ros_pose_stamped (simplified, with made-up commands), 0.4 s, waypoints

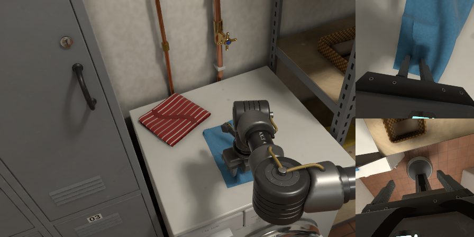R 386 13 370, 0 0 -100, 0 -100 0, 110. L 431 583 16, 18 6 -98, 0 -100 -6, 25. Camera -150 863 918, 69 -14 -71, -32 -94 -13
right_pose: {position: {x: 0.3865, y: 0.0132, z: 0.3702}, orientation: {x: 1.000, y: 0.001, z: 0.000, w: 0.000}}
right_gripper: {position: 0.1100}
left_pose: {position: {x: 0.4308, y: 0.5834, z: 0.0164}, orientation: {x: -0.996, y: 0.004, z: -0.089, w: 0.030}}
left_gripper: {position: 0.0251}

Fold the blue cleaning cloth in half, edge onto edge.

right_pose: {position: {x: 0.3863, y: 0.0130, z: 0.3702}, orientation: {x: 1.000, y: 0.001, z: 0.000, w: 0.000}}
left_pose: {position: {x: 0.4313, y: 0.5738, z: 0.0170}, orientation: {x: -0.994, y: 0.009, z: -0.089, w: 0.061}}
left_gripper: {position: 0.0071}
